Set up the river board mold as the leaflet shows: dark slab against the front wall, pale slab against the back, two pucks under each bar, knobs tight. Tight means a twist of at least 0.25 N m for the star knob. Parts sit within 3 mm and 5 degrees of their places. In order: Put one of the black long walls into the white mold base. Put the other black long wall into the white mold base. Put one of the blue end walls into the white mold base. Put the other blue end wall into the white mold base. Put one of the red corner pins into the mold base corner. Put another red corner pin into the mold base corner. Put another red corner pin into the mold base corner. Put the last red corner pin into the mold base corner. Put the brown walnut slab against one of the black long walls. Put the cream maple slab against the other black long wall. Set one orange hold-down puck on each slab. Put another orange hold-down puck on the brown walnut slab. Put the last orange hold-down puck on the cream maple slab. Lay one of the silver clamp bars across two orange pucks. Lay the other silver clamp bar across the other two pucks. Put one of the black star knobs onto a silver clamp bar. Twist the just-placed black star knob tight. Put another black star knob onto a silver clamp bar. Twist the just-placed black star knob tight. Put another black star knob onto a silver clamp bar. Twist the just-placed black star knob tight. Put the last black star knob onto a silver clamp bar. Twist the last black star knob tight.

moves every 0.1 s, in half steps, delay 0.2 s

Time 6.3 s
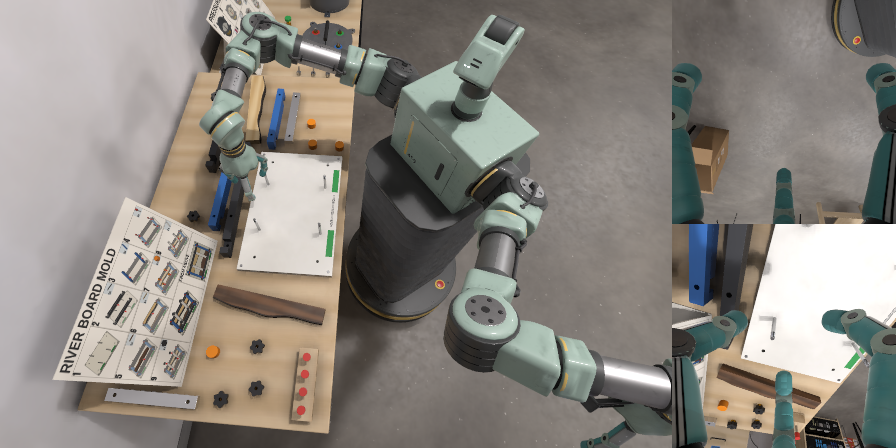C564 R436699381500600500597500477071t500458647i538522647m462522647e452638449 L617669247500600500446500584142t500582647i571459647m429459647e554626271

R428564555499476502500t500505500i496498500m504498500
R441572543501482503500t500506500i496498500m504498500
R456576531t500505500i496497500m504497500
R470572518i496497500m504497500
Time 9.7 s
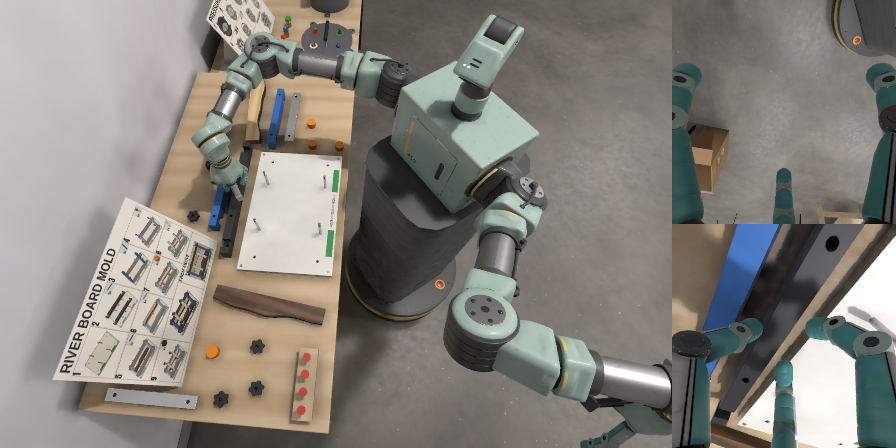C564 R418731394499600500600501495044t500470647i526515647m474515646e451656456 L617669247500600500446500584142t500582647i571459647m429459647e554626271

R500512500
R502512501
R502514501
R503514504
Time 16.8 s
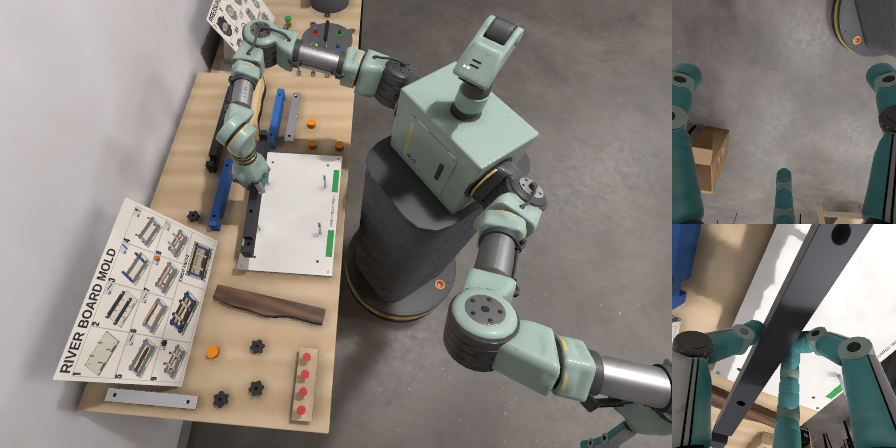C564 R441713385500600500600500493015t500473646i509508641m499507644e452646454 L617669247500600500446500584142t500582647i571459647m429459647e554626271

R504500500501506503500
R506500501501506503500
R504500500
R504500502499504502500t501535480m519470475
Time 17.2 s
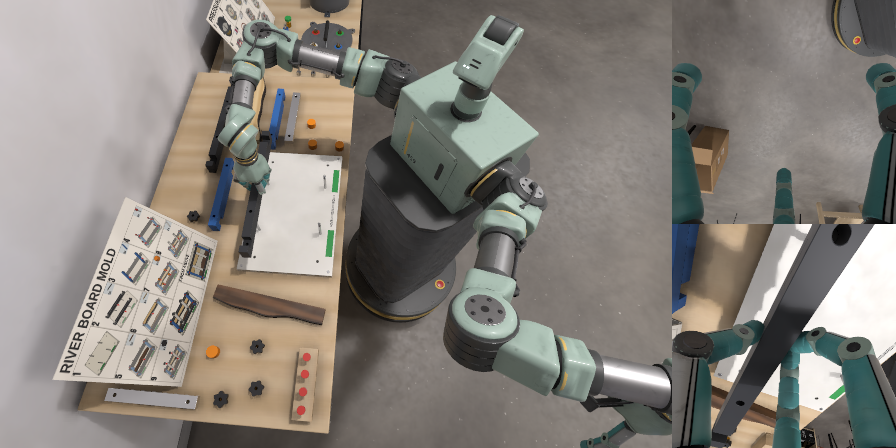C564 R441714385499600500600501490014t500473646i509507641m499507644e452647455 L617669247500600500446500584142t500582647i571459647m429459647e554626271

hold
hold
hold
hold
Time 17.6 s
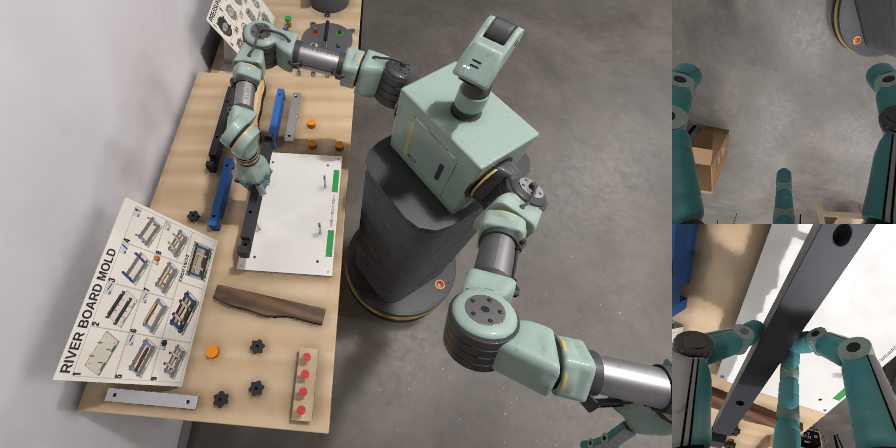C564 R441714385498600500599502487014t500473646i509508641m499507645e452647454 L617669247500600500446500584142t500582647i571459647m429459647e554626271

R504496502500498500500
R504498502t501535479m518469475
Rt501535480m518469476
R502498501t501535480
Rt501535480m517469476
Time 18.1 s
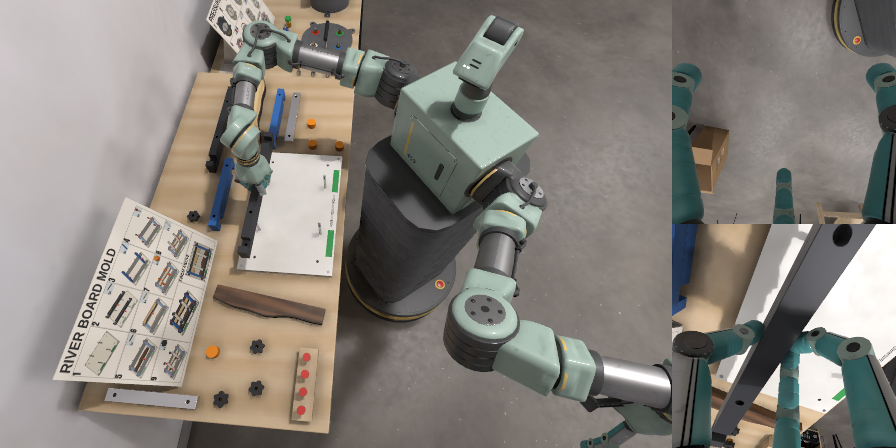C564 R442715385498600500599502488014t500473646i509508641m499507645e452647455 L617669247500600500446500584142t500582647i571459647m429459647e554626271

R502498501t501535479
R502500501
R502502501
R499504502
R499506502t501535479
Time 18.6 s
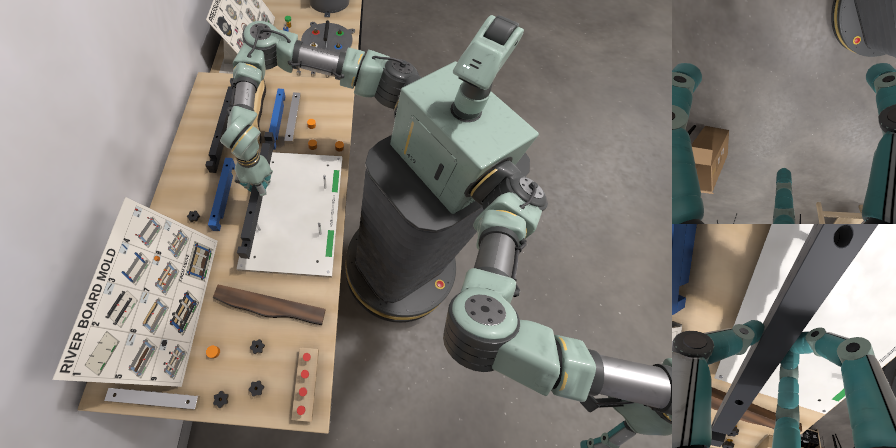C564 R442715385498600500599502488014t500473646i508508641m499507645e451647454 L617669247500600500446500584142t500582647i571459647m429459647e554626271

R501508503t501535479
R501510503t501535479m517468476
R501510503t501535479
R501510503t501535479m516468476
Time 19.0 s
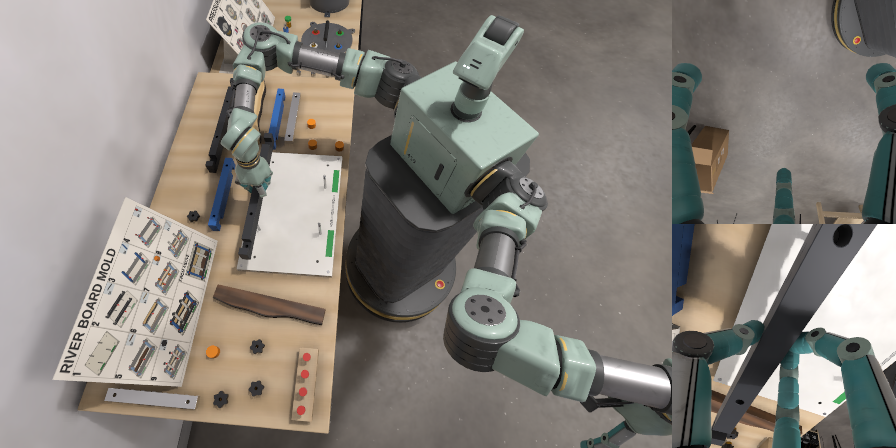C564 R441717385498600500599502488014t500473646i508508641m499507645e451648454 L617669247500600500446500584142t500582647i571459647m429459647e554626271

R501510503t501535479m516468477
R501510503t501535479
R503510504t501535479
R502512501t501535479
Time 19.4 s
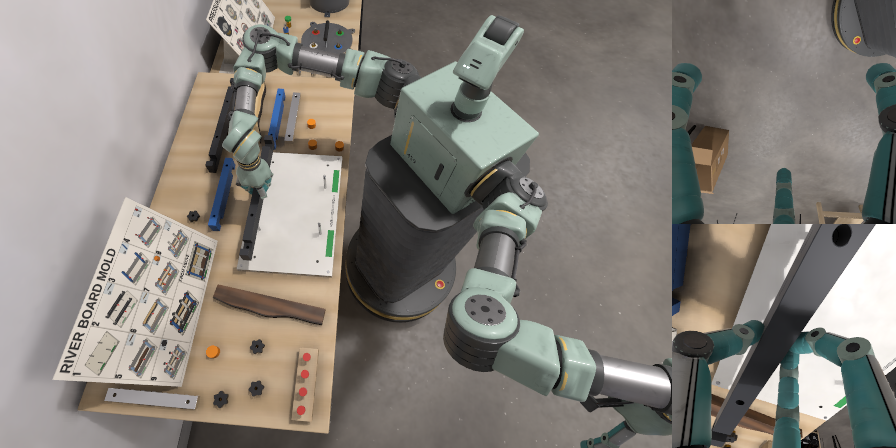C564 R441719385498600500599502488014t500473646i508507641m499507645e451650454 L617669247500600500446500584142t500582647i571459647m429459647e554626271

R502512501t501535479m515468477
R500512500t501535479
R500496500t501535479
Rt501535479
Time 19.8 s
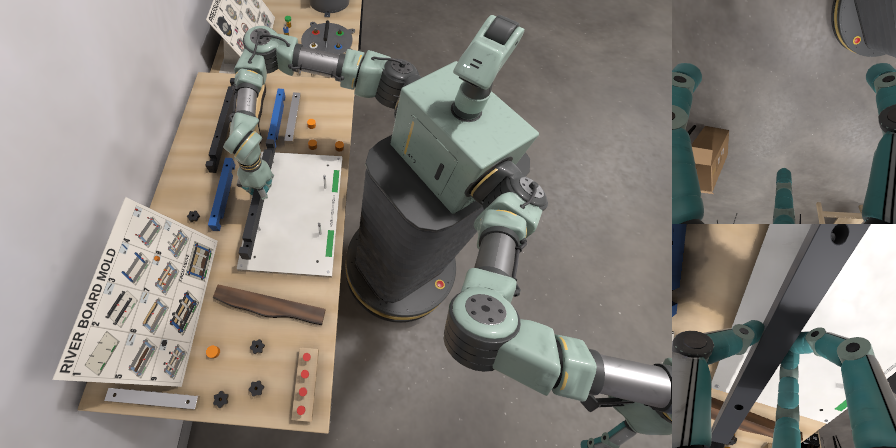C564 R441721385498600500599502488014t500473646i508507641m499507645e451651454 L617669248500600500446500584142t500582647i571459647m429459647e554626271

Rt501535479
Rt501535479m514468478
Rt501535479
Rt502535479
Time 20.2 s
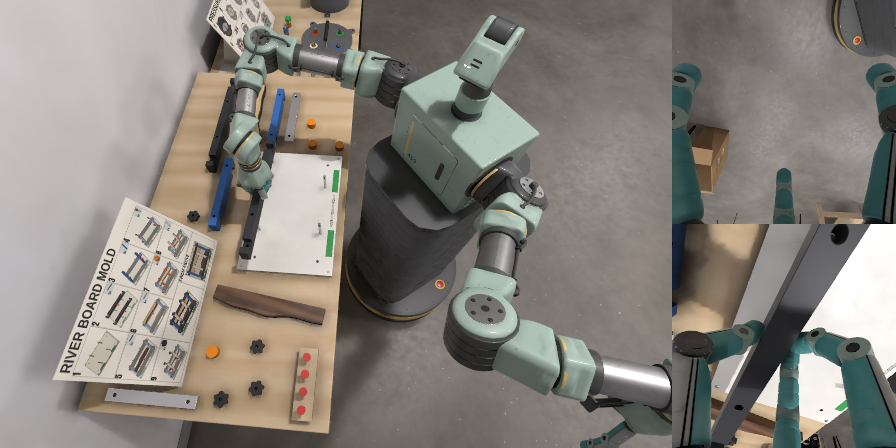C564 R441721385498600500599502488014t500473646i508508641m499507645e451651454 L617669247500600500446500584142t500582647i571459647m429459647e554627271

Rt502535479
R503496499502498501500t502535479
Rt502535479
Rt502535479
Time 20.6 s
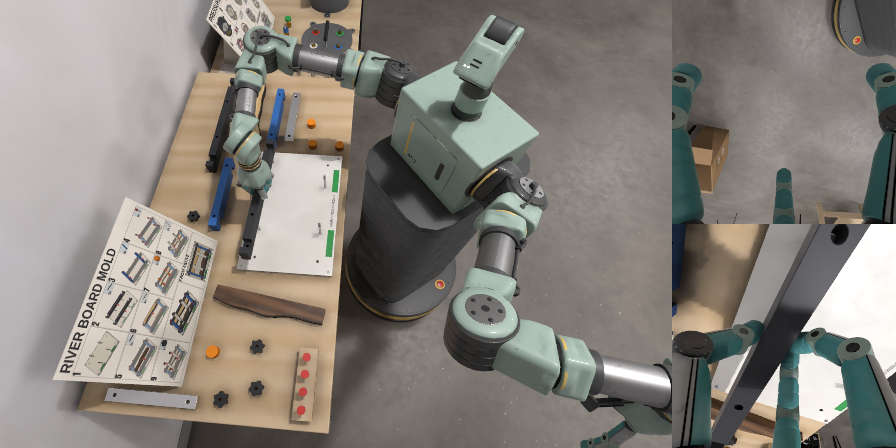C564 R441721385498600500599502488014t500473646i508508641m499507645e451651454 L617669248500600500446500584142t500582647i571459647m429459647e554626271

R503498499t502535479
R503500499502500501500t502535479
R503502499504500500500t502535479
R504504497506500501500t502535479
R504508497t502535479m514468479
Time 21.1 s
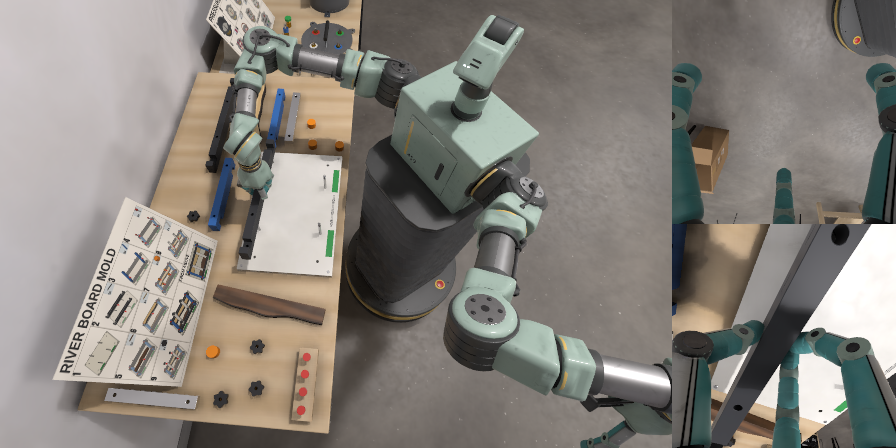C564 R441721385498600501599502489014t500473646i508507641m499507645e451651454 L617669248500600500446500584142t500582647i571459647m429459647e554626271

R504510497504500500500t502536479
R503514499t502536479m513468479
R502496501500500500500t502536479
Rt502536479
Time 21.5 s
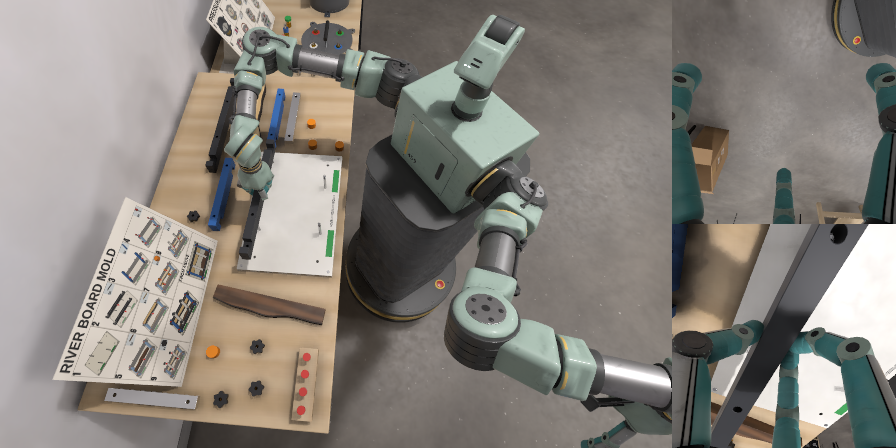C564 R441721385497600503599503489014t500473646i508507641m499507645e451650452 L617669248500600500446500584142t500582647i571459647m429459647e554626271

Rt502536479
R503496499t502536479
Rt502536478
Rt502536479
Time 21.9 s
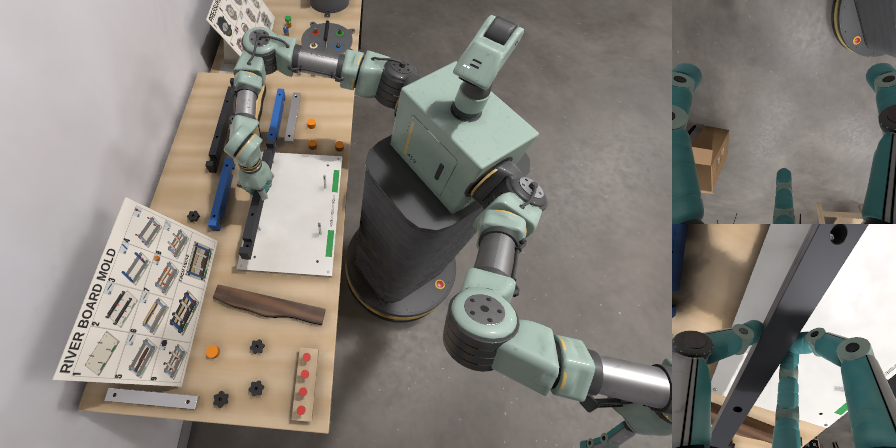C564 R441721385497600503599503489014t500473646i508507641m498507645e451650453 L617669247500600500446500584142t500582647i571459647m429459647e554627271

R504496497503498499500t502536479
R504496497502498496500t502536479
Rt502536479
R505496498500500496500t502536478
R506496497500500496500t502536479
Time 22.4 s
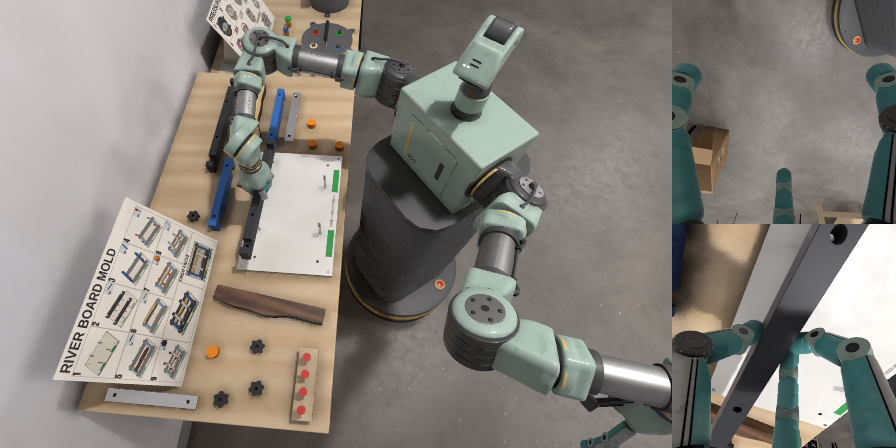C564 R441721385498600503599503489014t500473646i508507641m498507645e451650452 L617669248500600500446500584142t500582647i571459647m429459647e554626271

Rt502536479
R504494500t502536479
R505494503499500497500t502536479
Rt502536479
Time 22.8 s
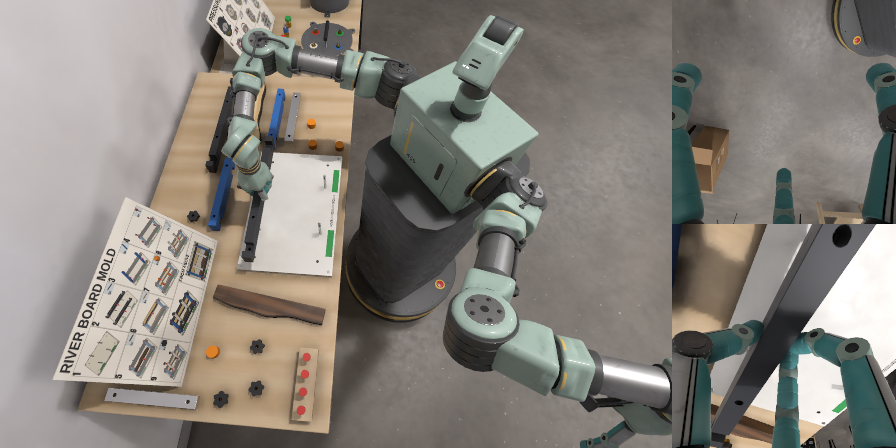C564 R442721384500600503599500490014t500472646i508507641m498506645e450650452 L617669247500600500446500584142t500582647i571459647m429459647e554626271

Rt502536479
Rt502536479
R504494500500502500500t502536479
Rt502536479
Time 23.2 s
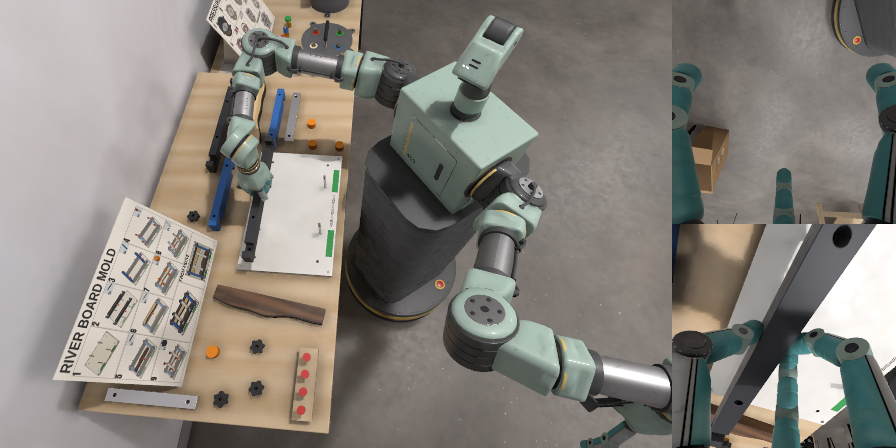C564 R442721385501600503599499490014t500472646i507507641m498506645e450650452 L617669248500600500446500584142t500582647i571459647m429459647e554626271

Rt502536479
Rt502536479
Rt502536479
Rt502536479
R504498502498500504500t502536479
R501500503494502506500t502536479
R501504503494502508500t502536479
R499504502t502536479
R501506503t502536479
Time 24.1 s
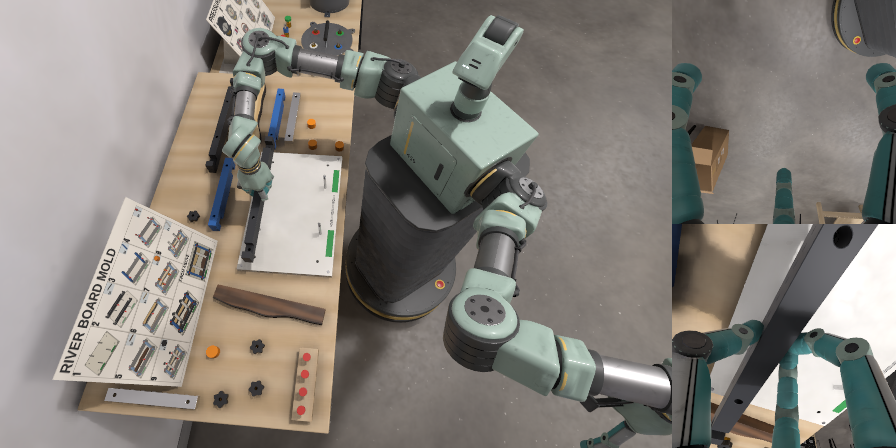C564 R442722385499600502599501489014t500472646i507507641m498506645e451651452 L617669247500600500446500584142t500582647i571459647m429459647e554626271

R501508503t502536479
R501510503t502536479
R501510503t502536479
R502510501t502536479
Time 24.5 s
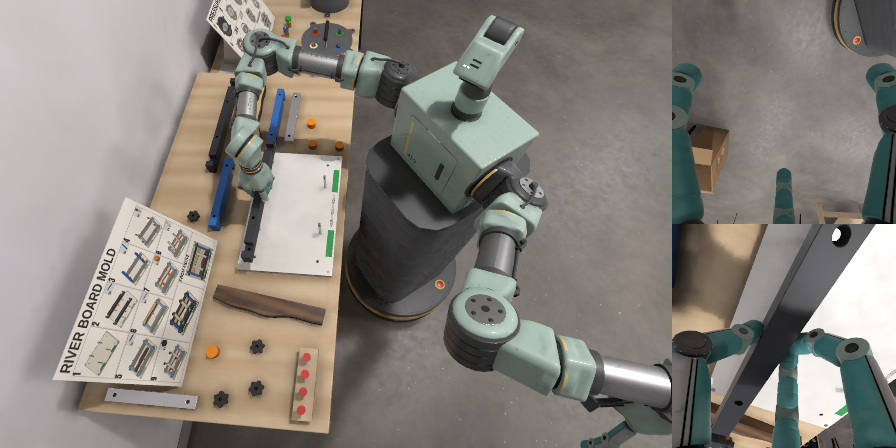C564 R442723385498600500599502489014t500472646i507507641m498506645e451652454 L617669248500600500446500584142t500582647i571459647m429459647e554626271

R500510500t502536479
R500512500t502536479
R502512501t502536479
R502512501t502536479
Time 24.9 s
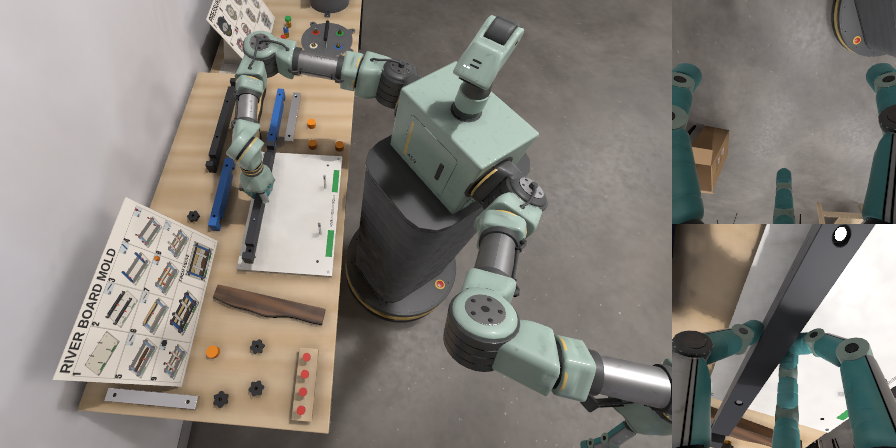C564 R442726385498600500599502489014t500472646i507507641m498506645e451654454 L617669247500600500446500584142t500582647i571459647m429459647e554626271

R502510501t502536478
R501510498t502536478
R501510498t502536478
R501510498t502536479
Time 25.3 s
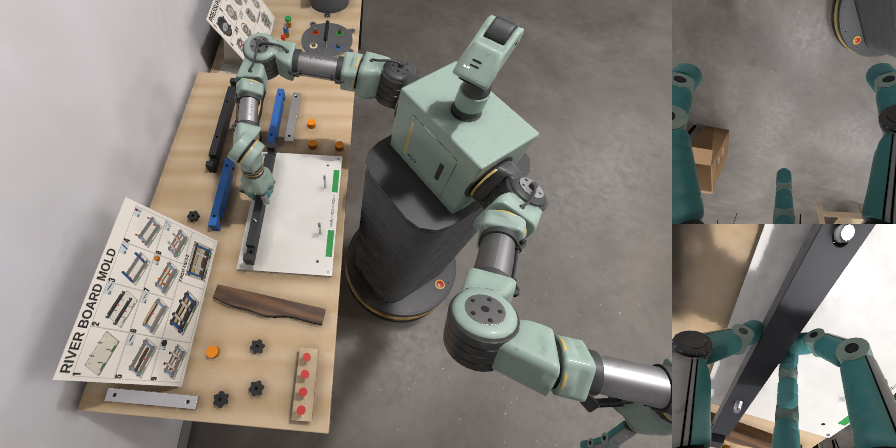C564 R442728385498600500599502489014t500472646i507507641m498506645e450655453 L617669247500600500446500584142t500582647i571459647m429459647e554626271

R501510498t502536479
R501510498t502536479
R500510500t502536479
R500510500t502536478
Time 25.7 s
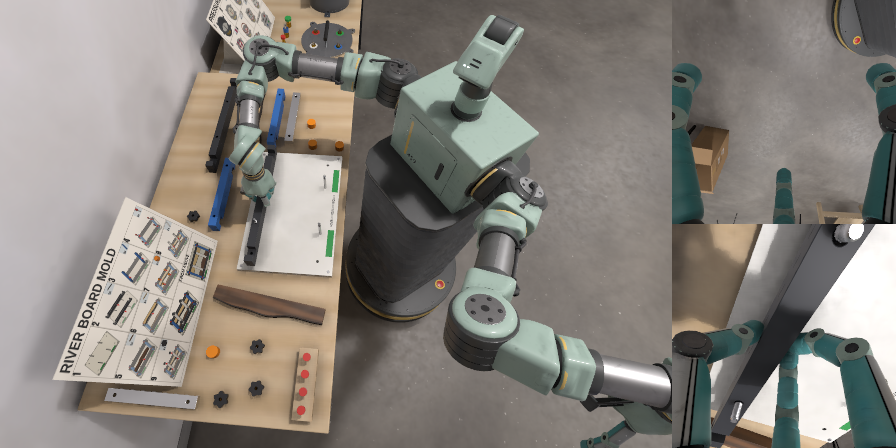C564 R442731385498600500599502489014t500472646i507507641m498506645e450656453 L617669248500600500446500584142t500582647i571459647m429459647e554626271

R501508498t502536478
R501506498t502536478
R503504499t502536479
R501502498t502536479
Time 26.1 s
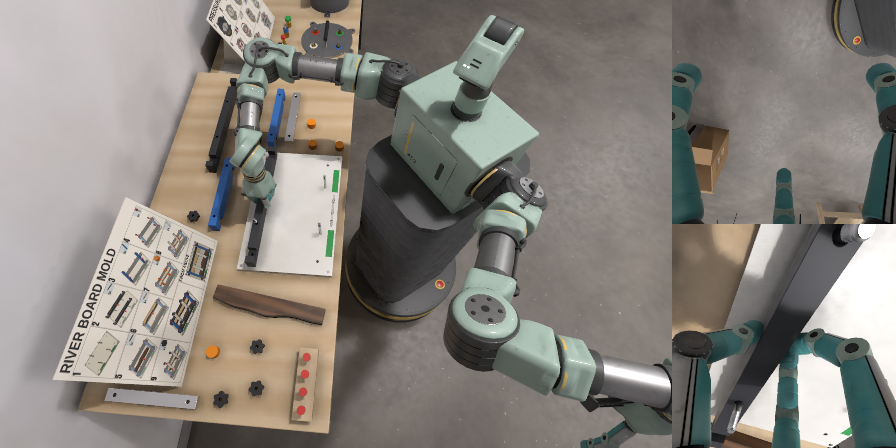C564 R442733385498600500599502489014t500472646i507507641m498506645e450658453 L617669248500600500446500584142t500582647i571459647m429459647e554626271

R501502498t502536478
R501504498t502536478
Rt502536479
R502496501t502536479
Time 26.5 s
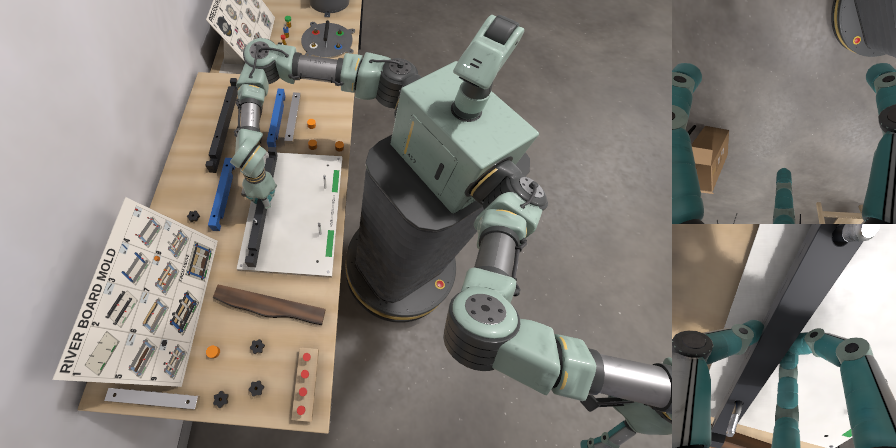C564 R442734385498600500599502489014t500472646i507507641m498506645e450658452 L617669248500600500446500584142t500582647i571459647m429459647e554626271

Rt502536479
Rt502536479
Rt502536478
Rt502536478
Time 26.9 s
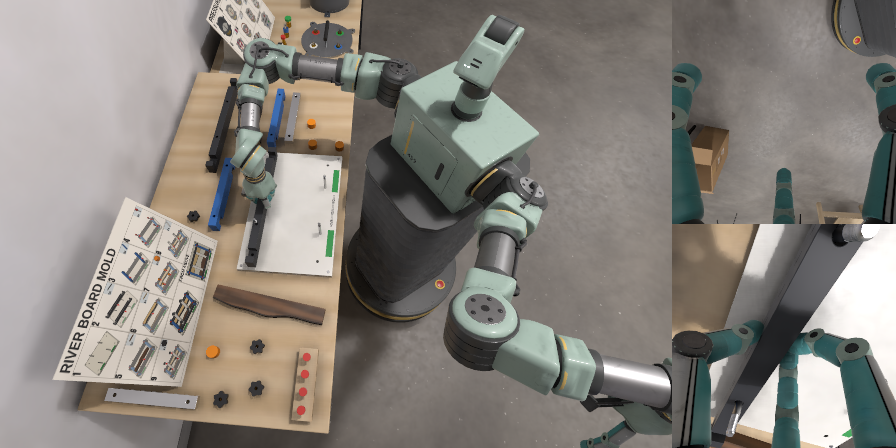C564 R441734385498600500599502489014t500472646i507507641m498506645e450658453 L617669247500600500446500584142t500582647i571459647m429459647e554627271

Rt502536479
R501498498500500500500t501528486i483488486m513475484
Rt501510496i494496496m505493496
Rt500499500i501500500m499500500
R503498499t500498500i501501500m498501500
Rt500497500i502501500m497501500
Rt500497500i503502500m497501500
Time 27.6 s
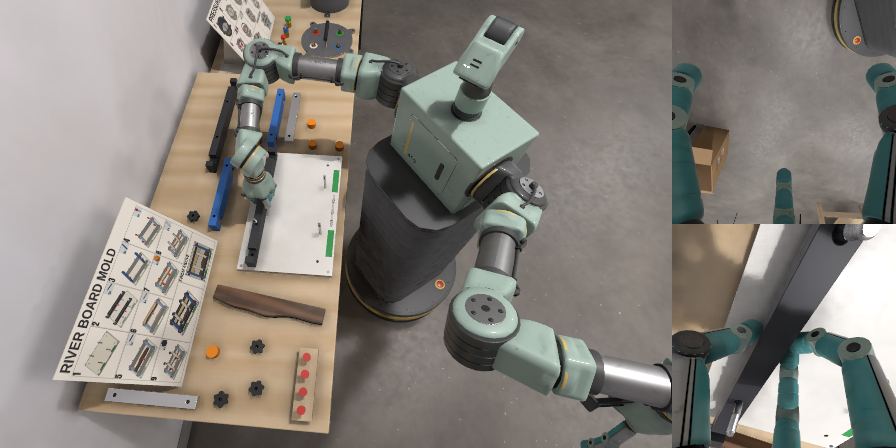C564 R441734384498600500599502489018t500470646i509508642m497508646e450658452 L617669248500600500446500584142t500582647i571459647m429459647e554626271

Rt500488500i515507503m479508500
Ri518508504m472511500
Rt500495500i516507504m478509500
Rt500502500m489504500
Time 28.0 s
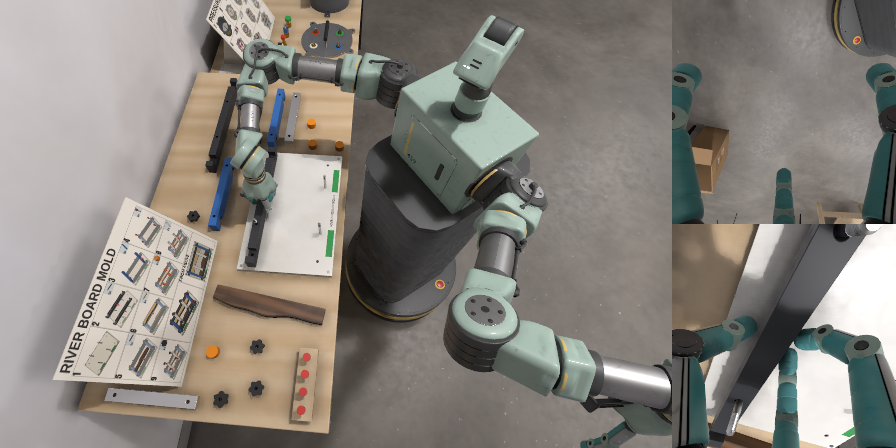C564 R442734384498600500599502489037t500462646i517512643m485512646e450658452 L617669247500600500446500584142t500582647i571459647m429459647e554626271

Rt500505500i505502501
Rt500505500
hold
hold
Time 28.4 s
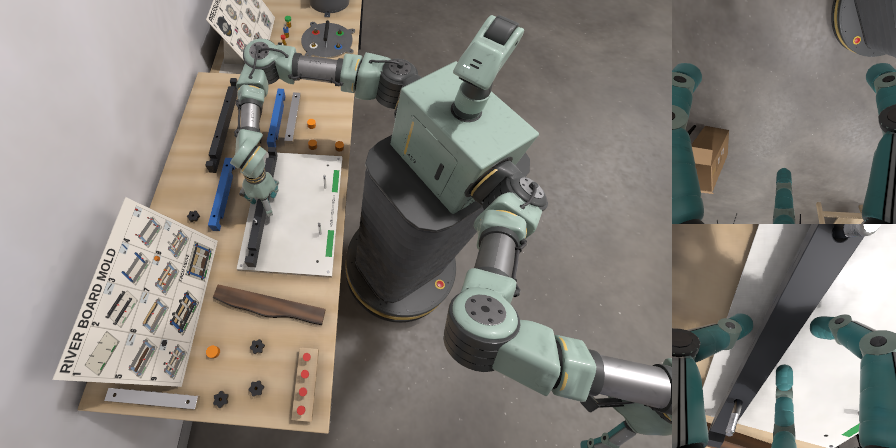C564 R442734384498600500599502489056t500462646i530518646m469518646e450658452 L617669247500600500446500584142t500582647i571459647m429459647e554626271

hold
R501488503
R501476503
R502460501
R504448500
R503434499
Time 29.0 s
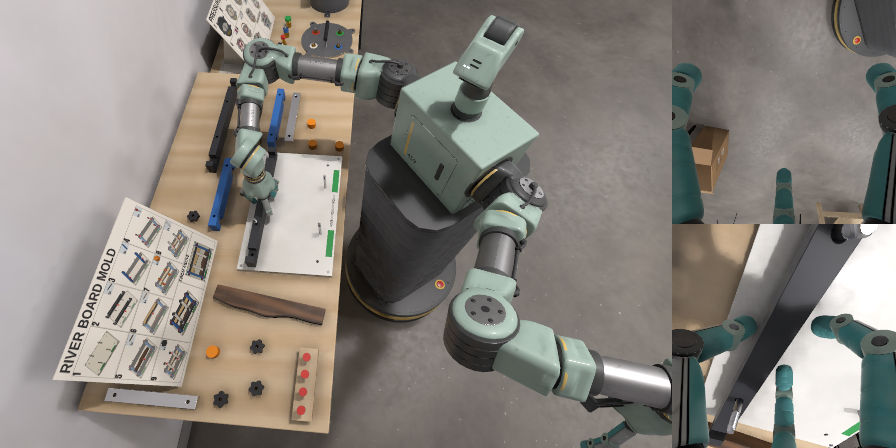C564 R442733384498600500599502489055t500464646i530518646m469518646e450658453 L617669247500600500446500584142t500582647i571459647m429459647e554626271

R499422502
R492420514
R486428531
R472452562
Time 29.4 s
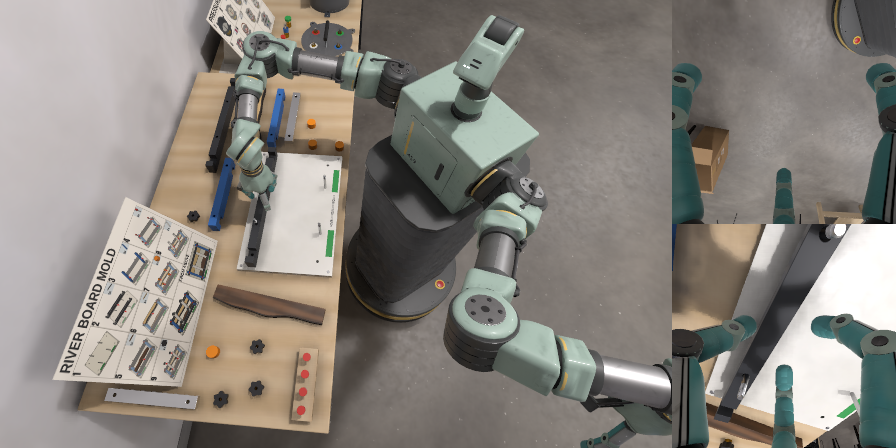C564 R442723384498600500599503489055t500464646i531518646m469518646e451653453 L617669247500600500446500584142t500582647i571459647m429459647e554626271

R459476587500498500500
R447494603
R442502610
R442506610501498498500
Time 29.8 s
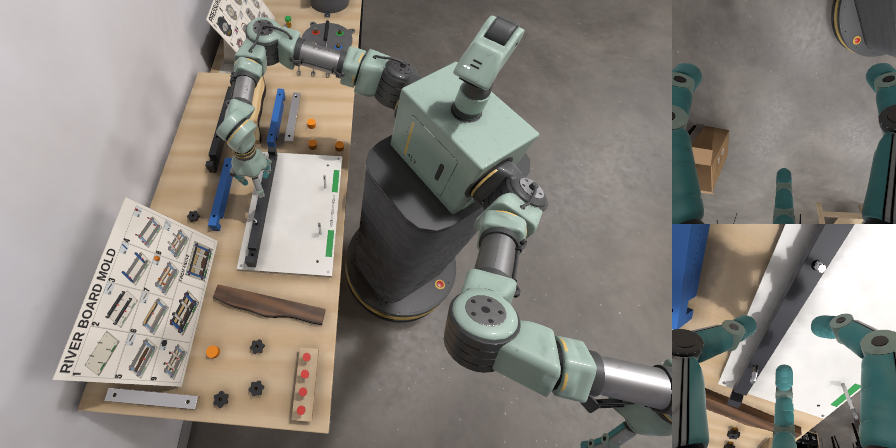C564 R439714390497600500599503489055t500464646i531518646m469518646e453648461 L617669247500600500446500584142t500582647i571459647m429459647e554626271

R444508610
R446508610
R444506610
R444506610500498500500
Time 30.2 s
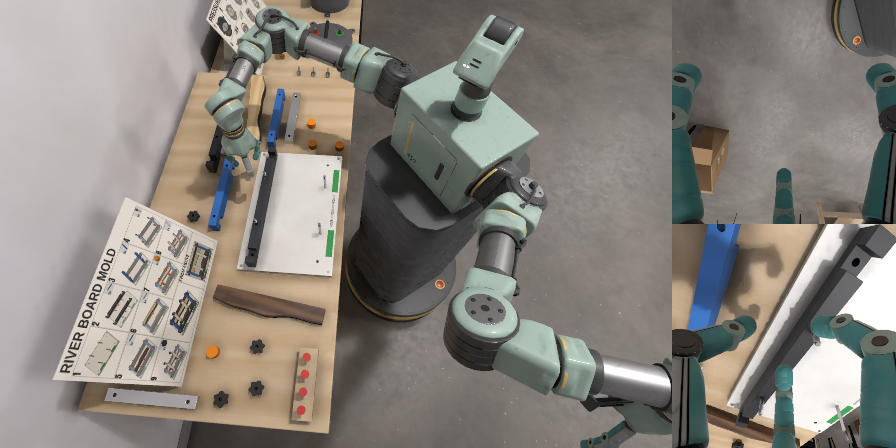C564 R429715407498600500600502490055t500464646i531518646m469518646e458650474 L617669248500600500446500584142t500582647i571459647m429459647e554626271

R442508610
R443508612e521504534
R442506614
R444504615
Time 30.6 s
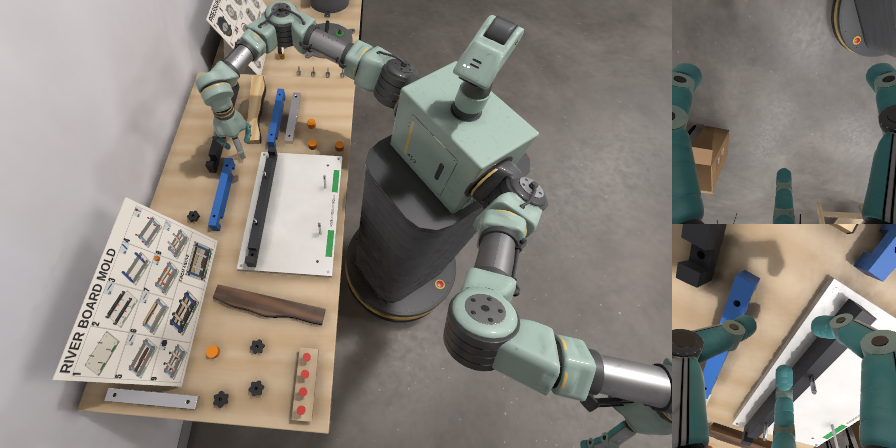C564 R418717428499600500600501491055t500464646i531518646m469518646e463652483 L617669248500600500446500584142t500582647i571459647m429459647e554626271

R446506614500498500500
R445506611
R444508610
R444510606
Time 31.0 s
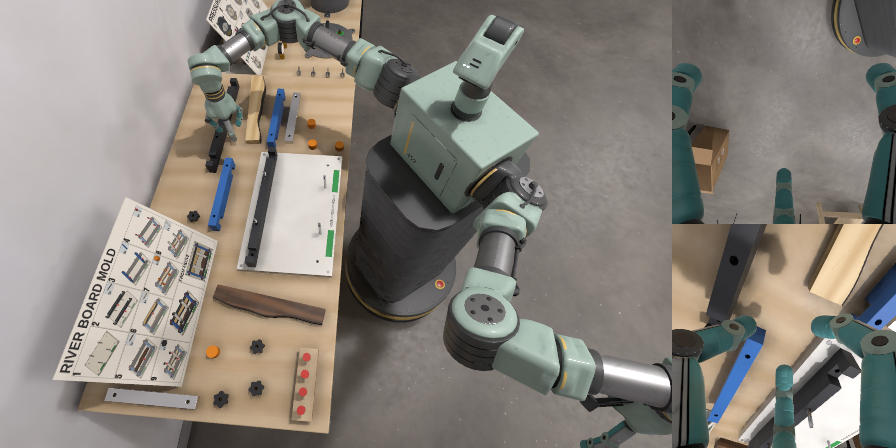C564 R408718447499600500600501492055t500464646i531518646m469518646e466653488 L617669248500600500446500584142t500582647i571459647m429459647e554626271

R445516600502498501500
R457532581
R469552563
R483566536
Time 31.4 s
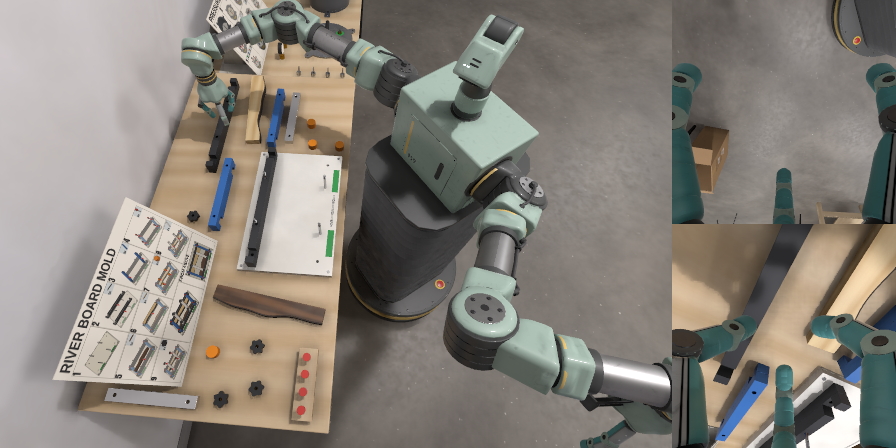C564 R400720463500600499600500492055t500464646i531518646m469518646e466654488 L617669248500600500446500584142t500582647i571459647m429459647e554626271

R491572520
R498564508
R502552501
R504536500
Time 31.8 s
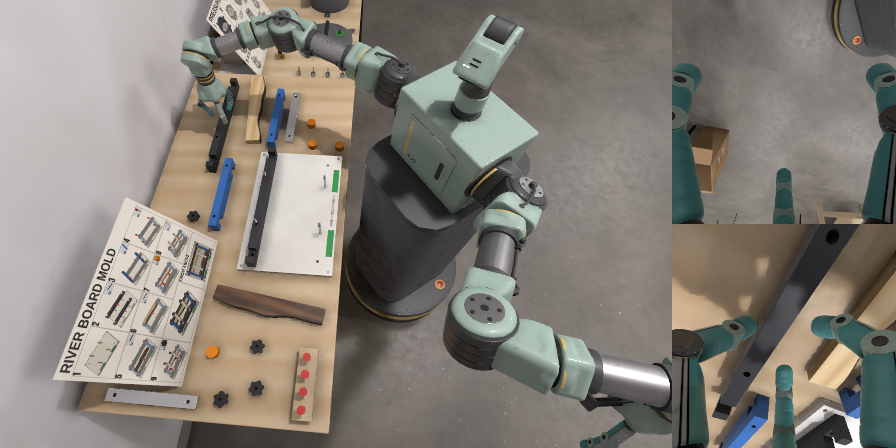C564 R394730473500600500600500493055t500464646i531518646m469518646e463659485 L617669248500600500446500584142t500582647i571459647m429459647e554626271

R505522498
R504510500
hold
hold
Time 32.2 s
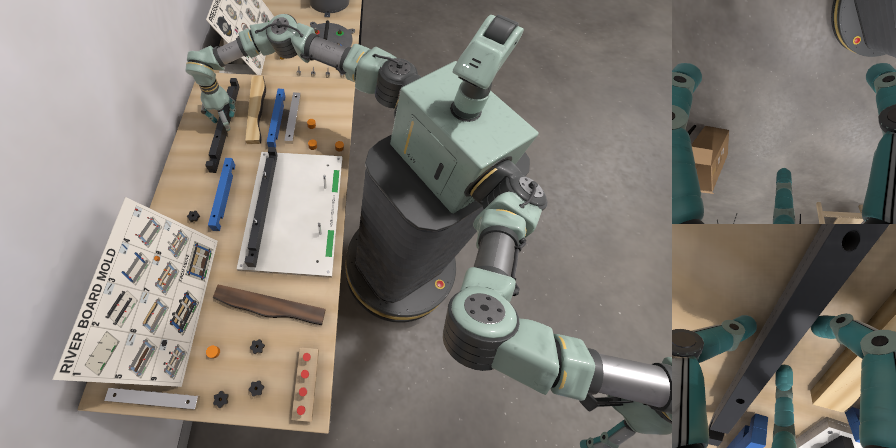C564 R394738473500600500600500493055t500464646i531518646m469518646e462662484 L617669248500600500446500584142t500582647i571459647m429459647e554626271

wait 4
R505494498
hold
hold
hold
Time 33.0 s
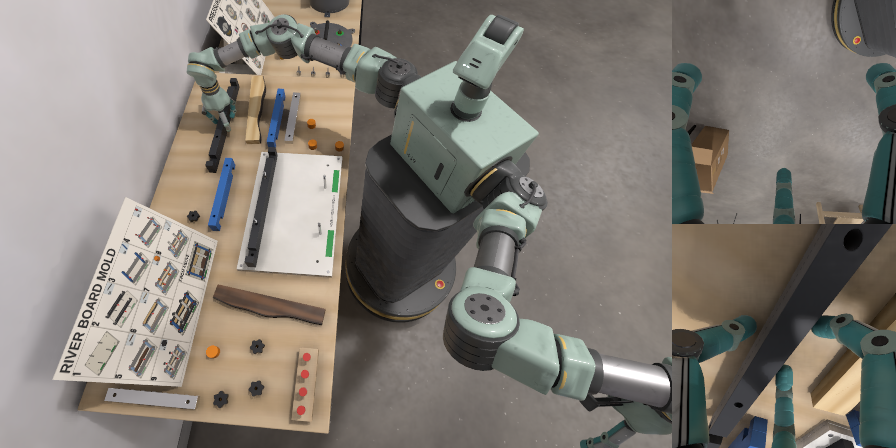C564 R394739473500600500600500493055t500464646i531518646m469518646e463663484 L617669248500600500446500584142t500582647i571459647m429459647e554626271

hold
Rt500508500i493496500m506496500
Rt500511500i490494500m510494500
Rt500511500m510494500
Rt500503499i496497499m505497499
Rt500511495i486492493m514492493
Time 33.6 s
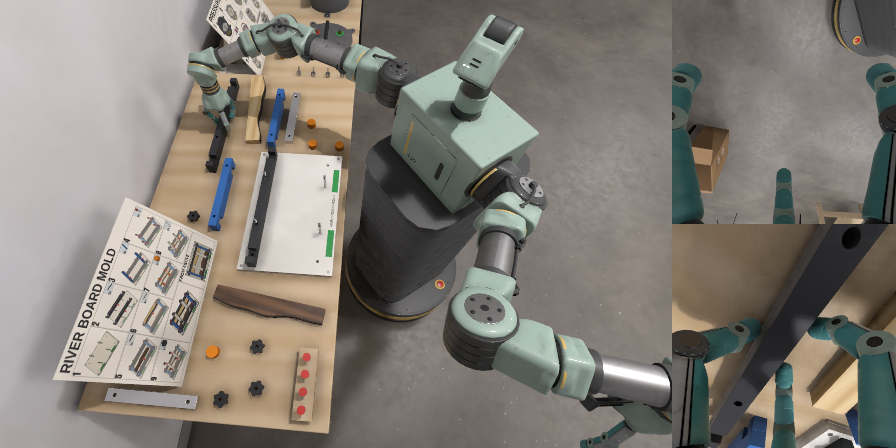C564 R395739473500600500600500493043t500471646i525515646m474515646e463662484 L617669248500600500446500584142t500582647i571459647m429459647e554626271

Rt500521489i475485484m524486484
Rt500527485i471482479m528483480
Rt500529483i479483483m520483484
Rt500533481i487482489m512482490
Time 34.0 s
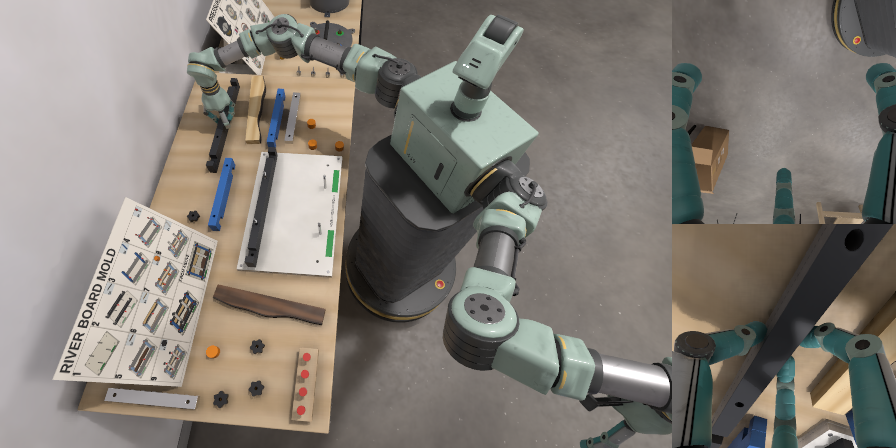C564 R395739473500600500600500493023t500475645i513511642m487511642e463662484 L617669248500600500446500584142t500582647i571459647m429459647e554626271

Rt500529485i490481491m509482492
Rt500528486i492481492m507481493
Rt500526487i494482492m505482493
Rt500524489i498483495m501484496
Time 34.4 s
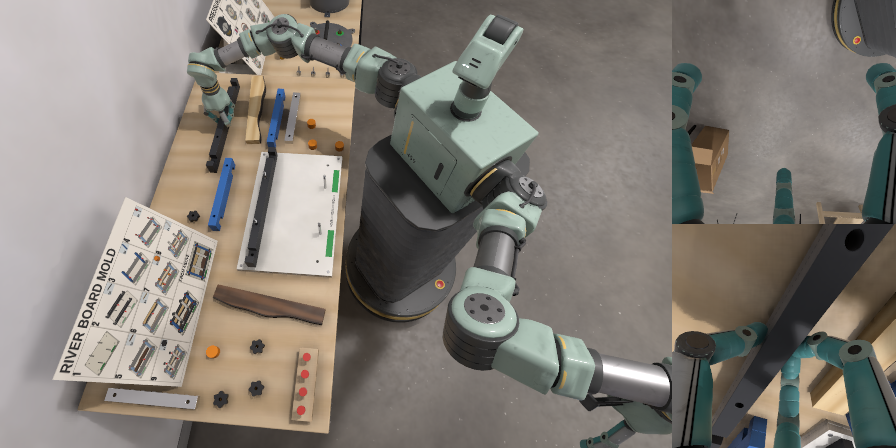C564 R395739473500600500600500493016t500476645i506511640m494511640e463662484 L617669248500600500446500584142t500582647i571459647m429459647e554626271

Rt500522490i503485497m496485498
Rt500519492i507487500m492487501
R503494499t500518492i509488500m490489501
R502488501t500517493i509490501m490490501
R502480501t500516493i509491501m490492501
R502470501
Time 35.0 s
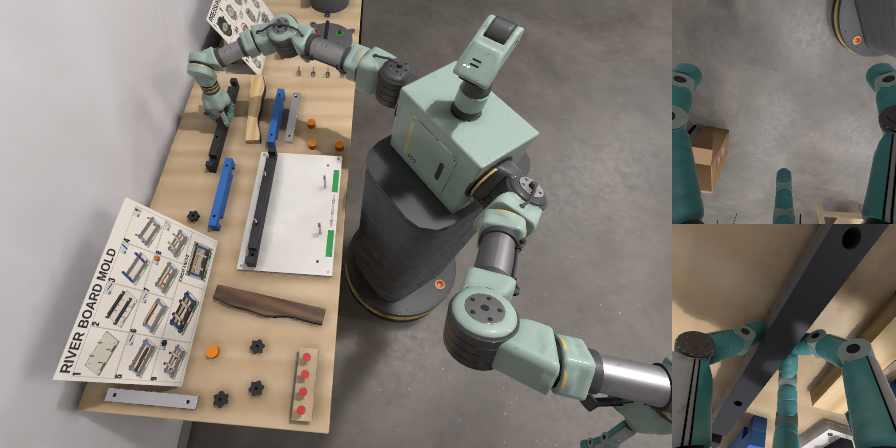C564 R395739473500600500600500493018t500474646i508509642m492509642e463662484 L617669248500600500446500584142t500582647i571459647m429459647e554626271

R504456500t500517493m495491500
R506446501t500521491i503488498m498489498
R505430503t500522490i501487497m500488497
R503420504t500520491i502487497m499488497
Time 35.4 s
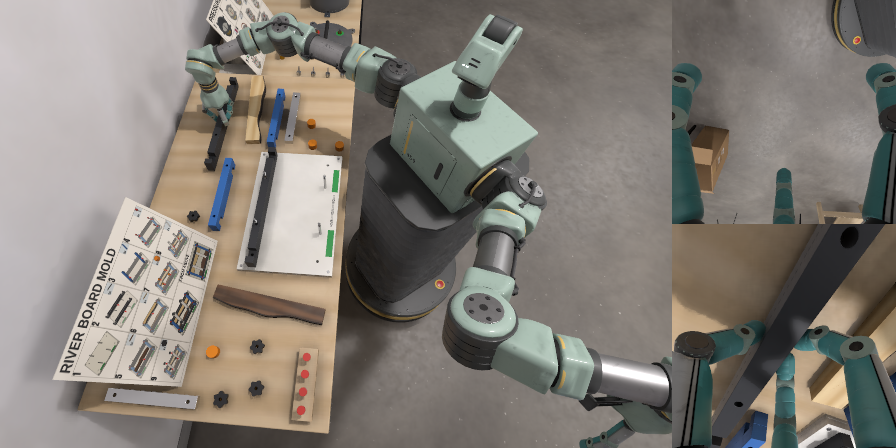C564 R394736473500600500600500493022t500474646i512509643m487509643e463661485 L616669248500600500446500584142t500582647i571459647m429459647e554626271

R502410501i502488498m498488498
R501404498
R505402496
R510406490e503458495
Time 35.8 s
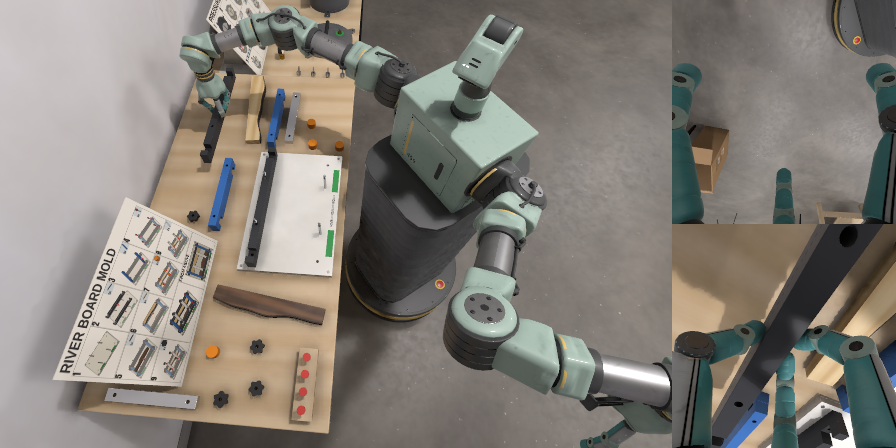C564 R394724474500600500600500493022t500473646i512509643m487509643e464657486 L617669248500600500446500584142t500582647i571459647m429459647e554626271

R521420482
R535436473t500519491i503489498m498489498
R548458460
R561476449
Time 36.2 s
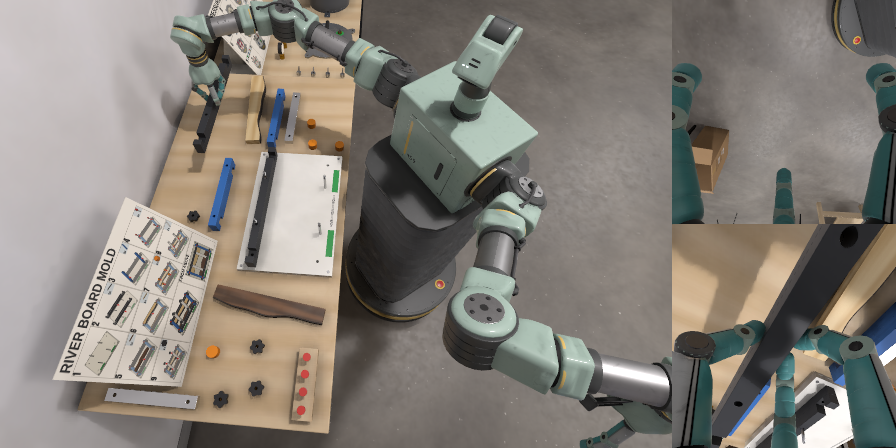C564 R395710473499600500600501493022t500473646i512509643m487509643e465650486 L616669248500600500446500584142t500582647i571459647m429459647e554627271

R570488437
R574492433
R573494430t500521491i502488498
R573496430
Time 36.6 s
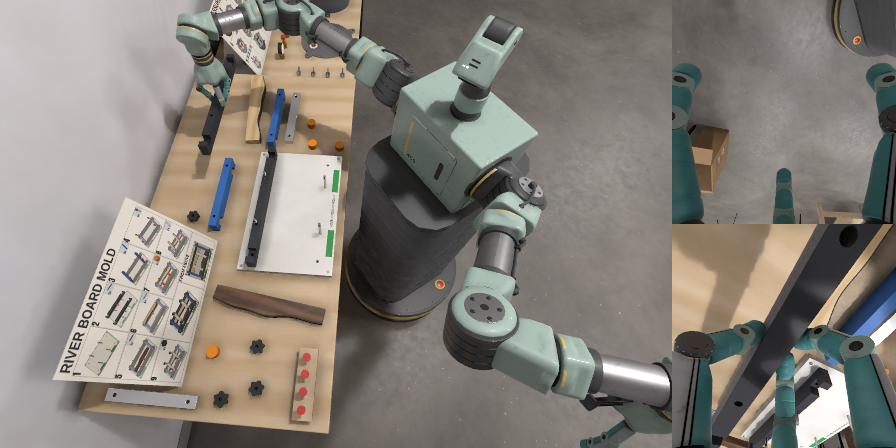C564 R402705467499600500600501493022t500473646i512509643m487509643e469650492 L617669248500600500446500584142t500582647i571459647m429459647e554626271

R575498431
R575498431
R577498432
R574498433
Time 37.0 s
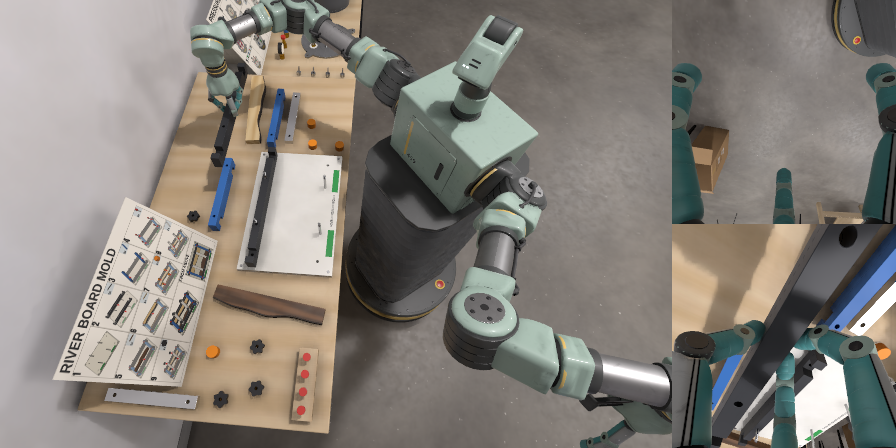C564 R415705454499600500600501493022t500473646i512509643m487509643e472651496 L617669248500600500446500584142t500582647i571459647m429459647e554627271

R574498433t500519491i503489498
R572498432e490490488
R571498431
R571496431
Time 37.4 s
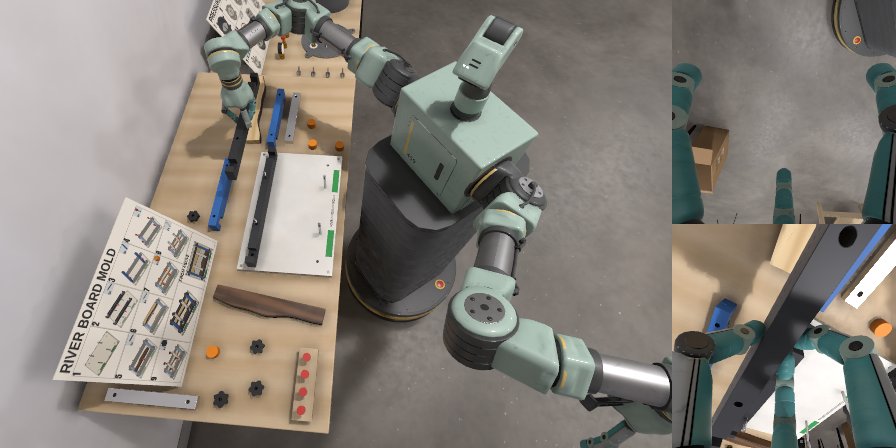C564 R427706442499600500600501493022t500473646i512509644m487509643e473652496 L617669248500600500446500584142t500582647i571459647m429459647e554627271

R571498434
R570498436t500521491i501488498
R572498436
R571498434
